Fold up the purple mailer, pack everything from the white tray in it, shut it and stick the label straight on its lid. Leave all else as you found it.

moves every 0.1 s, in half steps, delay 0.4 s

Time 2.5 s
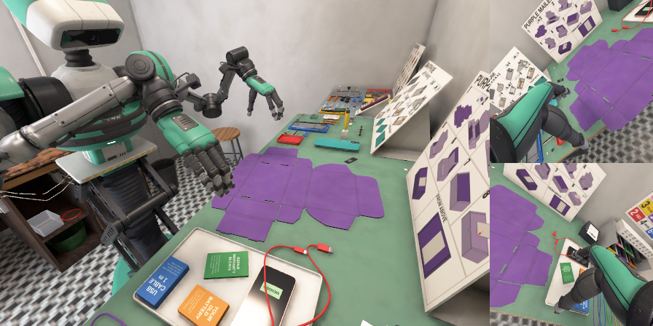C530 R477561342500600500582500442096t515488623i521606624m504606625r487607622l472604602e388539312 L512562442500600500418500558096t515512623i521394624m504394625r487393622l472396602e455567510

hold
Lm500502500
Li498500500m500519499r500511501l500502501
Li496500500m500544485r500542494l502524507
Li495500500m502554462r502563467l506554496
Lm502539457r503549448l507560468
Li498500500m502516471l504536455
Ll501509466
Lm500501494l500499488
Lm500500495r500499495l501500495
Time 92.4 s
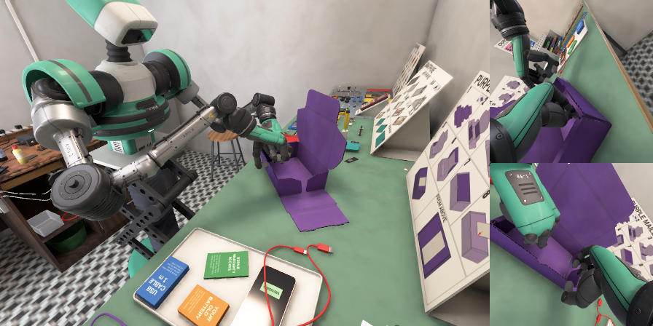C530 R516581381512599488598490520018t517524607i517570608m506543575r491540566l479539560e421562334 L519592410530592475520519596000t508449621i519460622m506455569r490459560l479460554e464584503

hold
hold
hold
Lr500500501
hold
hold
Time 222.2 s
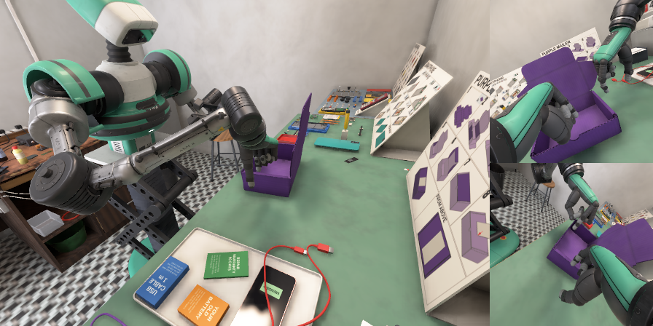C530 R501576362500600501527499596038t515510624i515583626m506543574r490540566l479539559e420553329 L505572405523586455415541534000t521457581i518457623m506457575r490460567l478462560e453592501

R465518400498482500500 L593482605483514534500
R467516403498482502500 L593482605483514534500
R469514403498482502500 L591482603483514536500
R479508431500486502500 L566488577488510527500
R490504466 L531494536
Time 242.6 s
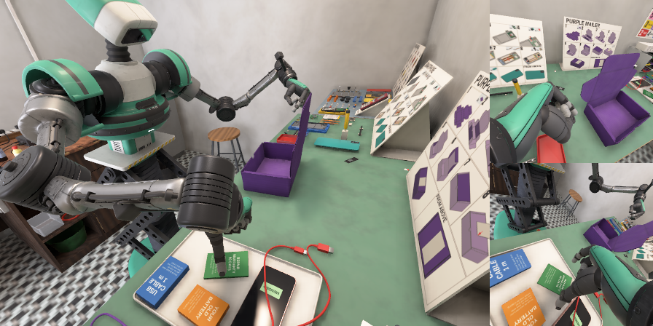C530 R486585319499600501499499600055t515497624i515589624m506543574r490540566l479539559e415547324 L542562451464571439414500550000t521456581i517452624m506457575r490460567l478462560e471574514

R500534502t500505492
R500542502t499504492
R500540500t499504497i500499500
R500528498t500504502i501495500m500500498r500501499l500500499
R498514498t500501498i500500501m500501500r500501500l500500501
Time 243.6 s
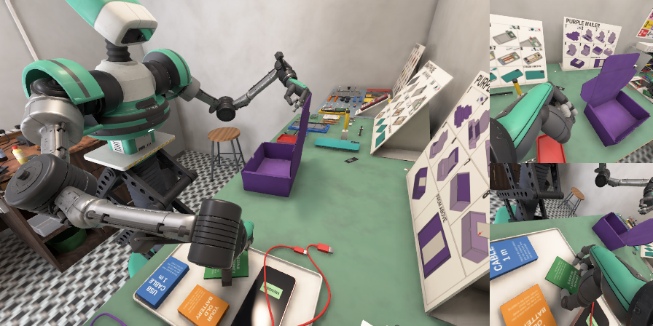C530 R486598319500600500498500600037t515511617i516580615m506544573r490540566l479539559e415552325 L542562451465571439414500550000t521456581i517452624m506457575r490460567l478462560e471574514

Rt500500501
L500500500
R500502500
Rt501505494i501495493
hold
Rt501505495i501496495
Rt500502500i500499500l500500499
Rt500504500i500496499m500500497r500500497l501500497
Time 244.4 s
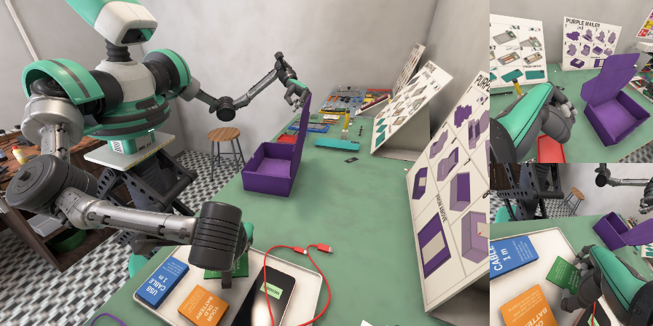C530 R486599319499600500498500600038t515511613i515583615m506544574r490541566l478539560e415552325 L542562451465571439414500550000t521456581i517452624m506457575r490460567l478462560e471574514

R498500500t500501499i500499500m500499500r500499500l501500500
Rm500500501
R500502500
R500502500i500501500
hold
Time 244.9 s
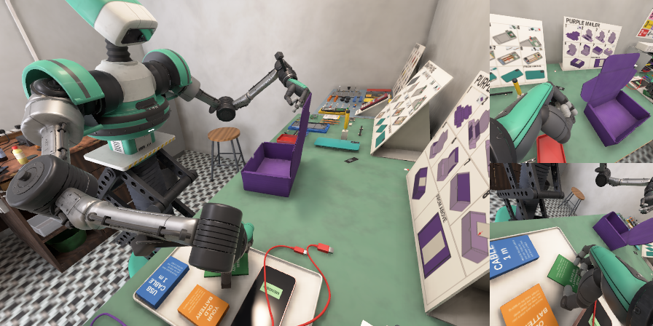C530 R486600319499600501498499600028t516517608i516576608m506544574r490541565l479539559e415552325 L542562451464571439414500550000t521456581i517452624m506457575r490460567l478462560e471574514

hold
R500494500i500501500
R500488502
R500482502
R500480502
R500462502
R500442500
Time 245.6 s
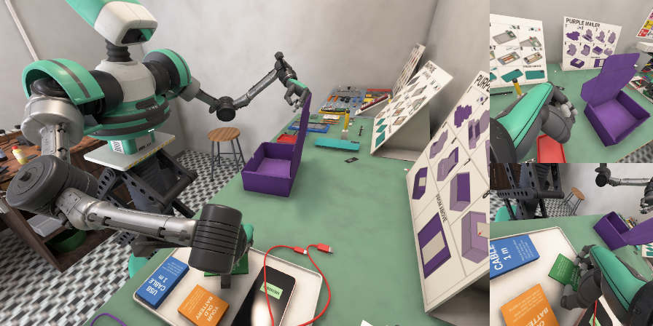C530 R486600319499600501498499600028t516517607i516576607m506544575r490540566l479539560e415552325 L542562451464571439414500550000t521456581i517452624m506457575r490460567l478462560e471574514

R500426500
R498428500e499472490
R498454500500500500500e499478492
R498482500
hold
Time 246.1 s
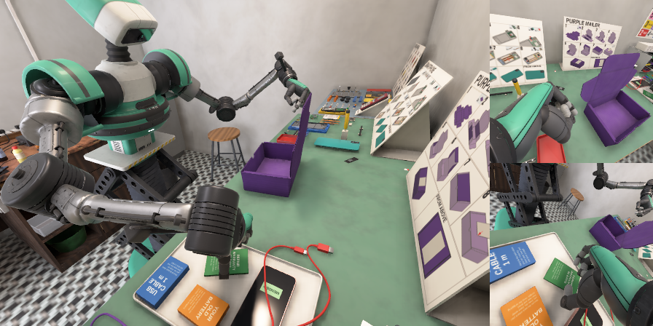C530 R486592319499600500498500600028t516517607i516577607m506544575r490540566l479539560e414550324 L542562451464571439414500550000t521456581i517452624m506457575r490460567l478462560e471574514

hold
hold
hold
hold
hold
hold
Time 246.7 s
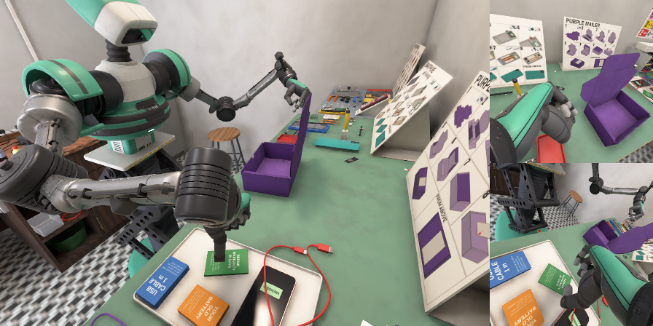C530 R486582319499600500498500600028t516517607i516577607m506544575r490540566l479539560e414546323 L542562451464571439414500550000t521456581i517452624m506457575r490460567l478462560e471574514

R497538506t499494506i499505506
R497574510i499506507
R497584510t499496504
R501562504t500498502
R502542502
R500526500
R500512500
hold
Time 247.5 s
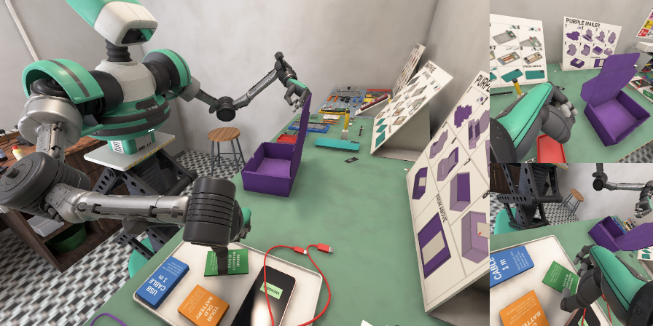C530 R485593321499600500498500600037t515512612i515583614m506544575r490540566l479539560e413551324 L542562451464571439414500550000t521456581i517452624m506457575r490460567l478462560e471574515

hold
hold
R500508498t500502500i500498500
R500512498t500505499i500495499m500500498r500501498l500500499
R500514498t500507499i501493499m500500497r500500497l500500497
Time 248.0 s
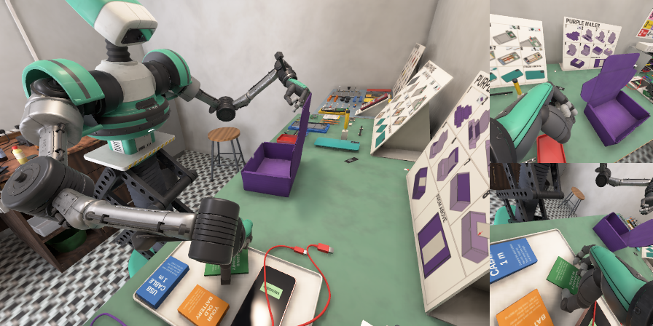C530 R486599321500600500498500600038t515511613i515583614m506544575r490540566l479539560e413553325 L542562451465571439414500550000t521456581i517452624m506457575r490460567l478462560e471574514

R500516500m500500497r500500497
Rt500504500i500497500m500500497r500500497l501500497
Rt500503500i500497500m500500497r500500497
Rm500500497r500500497l500500498
R500514500
Rt500504499i500497499m500500497r500501498l500501498
hold
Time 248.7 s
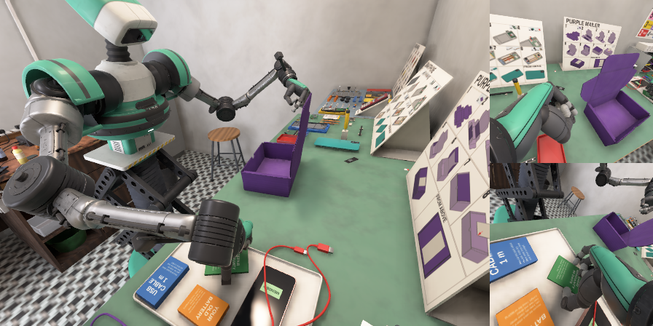C530 R486600321500600500498500600033t515514611i515579612m506544570r490540562l479539556e414553325 L542562451465571439414500550000t521456581i517452624m506457575r490460567l478462560e471574514

hold
Rr499501499l500501499
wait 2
R500508500
R500504500
R500502500
R500498500t501505500r500501500
R500496500t501504499
R500492502
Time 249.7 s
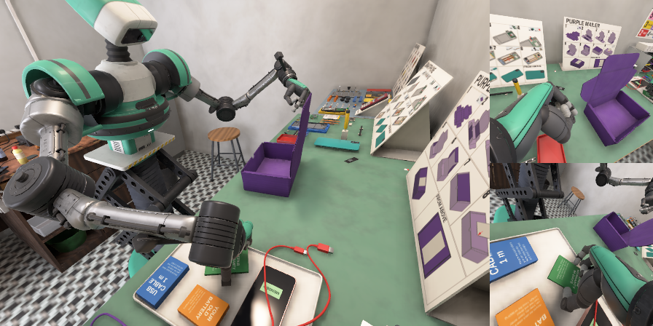C530 R486600321500600500498500600033t515514610i515579611m506544566r490541558l478541553e414553325 L542562451465571439414500550000t521456581i517452624m506457575r490460567l478462560e471574514

R500486502
R498480500
R500478500t499504500i500497499m500501499
R500478500m500501498r500501499l500500499
R500480500t500502499i501498498r500501498
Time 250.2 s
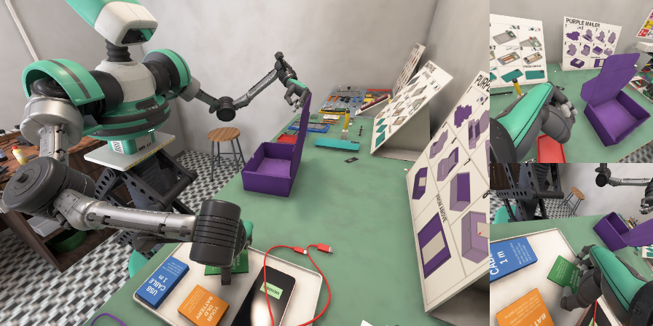C530 R486600321499600500498500600031t516515610i515578611m506544566r490542558l478541553e414553325 L542562451465571439414500550000t521456581i517452624m506457575r490460567l478462560e471574514

R500500500t500497498i500503497m500499509r500498508l501498507
Rt500496500i500504500
Rt501503498i501497498m500500506r500499506l500499505
Rt501506497i501493497m500500497r500501497l500501498
Rm500500497r500500497l501500497
